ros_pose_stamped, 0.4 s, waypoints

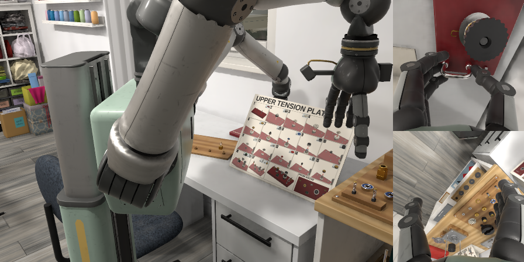R 467 -131 376, 0 0 -100, 0 100 0, 126, tips 0 -75 145, 23 74 147, 0 74 147, -23 74 147. L 425 673 48, -3 -3 -100, 65 75 -4, 48, tips 0 31 145, 23 -25 146, 0 -34 146, -23 -25 146. Base. Camera 261 -788 629, -12 93 -35, 99 11 -4
right_pose: {position: {x: 0.4671, y: -0.1314, z: 0.3761}, orientation: {x: 0.000, y: -1.000, z: 0.000, w: 0.001}}
right_gripper: {position: 0.1261}
right_thumb: {thumb_x: 0.0000, thumb_y: -0.0753, thumb_z: 0.1451}
right_index: {index_x: 0.0230, index_y: 0.0736, index_z: 0.1467}
right_middle: {middle_x: 0.0000, middle_y: 0.0736, middle_z: 0.1467}
right_ring: {ring_x: -0.0230, ring_y: 0.0736, ring_z: 0.1467}
left_pose: {position: {x: 0.4255, y: 0.6727, z: 0.0476}, orientation: {x: -0.350, y: -0.937, z: 0.019, w: 0.010}}
left_gripper: {position: 0.0476}
left_thumb: {thumb_x: 0.0000, thumb_y: 0.0310, thumb_z: 0.1448}
left_index: {index_x: 0.0230, index_y: -0.0247, index_z: 0.1464}
left_middle: {middle_x: 0.0000, middle_y: -0.0344, middle_z: 0.1464}
left_ring: {ring_x: -0.0230, ring_y: -0.0252, ring_z: 0.1459}
base: {forward: 0.0000, left: 0.0000, turn_left: 0.000}

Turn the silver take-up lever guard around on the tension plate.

right_pose: {position: {x: 0.4671, y: -0.1307, z: 0.3763}, orientation: {x: 0.000, y: -1.000, z: 0.001, w: 0.000}}
left_pose: {position: {x: 0.4223, y: 0.6714, z: 0.0418}, orientation: {x: -0.350, y: -0.937, z: -0.006, w: 0.004}}
left_gripper: {position: 0.0346}
left_thumb: {thumb_x: 0.0000, thumb_y: 0.0247, thumb_z: 0.1439}
left_index: {index_x: 0.0230, index_y: -0.0253, index_z: 0.1466}
left_middle: {middle_x: 0.0000, middle_y: -0.0248, middle_z: 0.1454}
left_ring: {ring_x: -0.0230, ring_y: -0.0256, ring_z: 0.1459}
